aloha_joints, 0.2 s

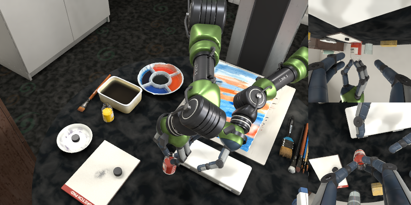R joints -25 48 44 -37 -110 -67, 662 -19 136, 0 0 -100, 8 100 0, 11, tips 0 -14 144, 12 14 146, -12 16 146. L joints -21 -6 95 -61 -30 -39, 613 35 116, 76 -55 -34, 59 81 0, 69, tips 0 44 145, 12 -42 146, -12 -43 146. Torso joints 623. Camera 1043 170 835, -56 -36 -75, -54 84 0
[-0.362, -0.100, 1.651, -1.056, -0.520, -0.677, 0.55, 0.000, 0.044, 0.145, 0.012, -0.042, 0.146, -0.012, -0.043, 0.146, -0.436, 0.831, 0.765, -0.639, -1.912, -1.177, 0.09, 0.000, -0.014, 0.144, 0.012, 0.014, 0.146, -0.012, 0.016, 0.146, 0.623]

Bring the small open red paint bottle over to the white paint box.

[-0.361, -0.100, 1.651, -1.056, -0.519, -0.677, 0.55, 0.000, 0.044, 0.145, 0.012, -0.043, 0.146, -0.012, -0.043, 0.146, -0.457, 0.863, 0.723, -0.621, -1.923, -1.146, 0.00, 0.000, -0.001, 0.140, 0.012, 0.003, 0.142, -0.012, 0.005, 0.142, 0.623]
